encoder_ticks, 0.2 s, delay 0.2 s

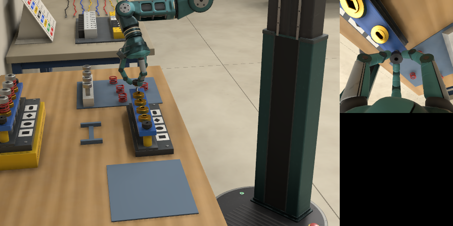R joints 36 41 48 38 -103 73, 509 -234 962, 0 0 -100, -25 -97 0, 26, tips 0 -22 152, 19 11 151, -17 10 151. Torso joints 832. Base. Camera 1711 1140 1627, -65 -65 -40, -71 71 -1
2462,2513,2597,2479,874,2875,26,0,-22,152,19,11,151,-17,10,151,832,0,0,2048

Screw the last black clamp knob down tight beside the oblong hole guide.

2463,2513,2592,2479,879,2870,11,0,-13,148,8,5,147,-7,4,146,832,0,0,2048
